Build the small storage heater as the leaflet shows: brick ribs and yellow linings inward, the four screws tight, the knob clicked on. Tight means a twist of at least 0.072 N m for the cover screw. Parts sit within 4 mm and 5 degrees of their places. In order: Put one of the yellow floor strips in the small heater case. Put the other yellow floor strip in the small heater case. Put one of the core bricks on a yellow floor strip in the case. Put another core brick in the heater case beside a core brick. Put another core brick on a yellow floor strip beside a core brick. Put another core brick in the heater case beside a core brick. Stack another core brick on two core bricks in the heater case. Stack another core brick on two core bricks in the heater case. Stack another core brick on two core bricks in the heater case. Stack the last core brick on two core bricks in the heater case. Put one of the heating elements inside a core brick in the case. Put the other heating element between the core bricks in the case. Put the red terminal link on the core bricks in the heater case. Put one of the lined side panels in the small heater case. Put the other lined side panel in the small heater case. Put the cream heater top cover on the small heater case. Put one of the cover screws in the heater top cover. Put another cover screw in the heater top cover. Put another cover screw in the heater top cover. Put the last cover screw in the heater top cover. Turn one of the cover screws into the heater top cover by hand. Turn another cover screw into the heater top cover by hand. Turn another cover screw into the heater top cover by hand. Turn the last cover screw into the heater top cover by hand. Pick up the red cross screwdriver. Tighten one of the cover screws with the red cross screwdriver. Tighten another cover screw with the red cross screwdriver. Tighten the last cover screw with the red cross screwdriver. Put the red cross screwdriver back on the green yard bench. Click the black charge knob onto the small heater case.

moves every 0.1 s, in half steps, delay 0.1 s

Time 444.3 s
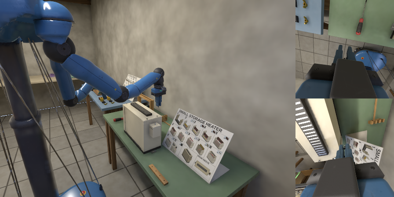C519 R518602512502600501585498553008e462563456 L398617592512596527552517416017e361592510

R437496584
R434496580500500502500
R430494579
R425494576
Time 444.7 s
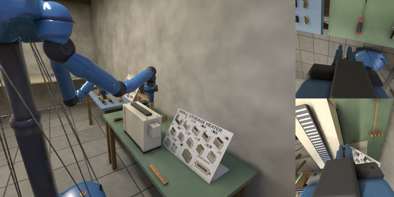C519 R504602531501600502585499553008e457558466 L398617592512596527552517416017e361592510

R422494570
R419494567498500502500
R416494563
R419494556
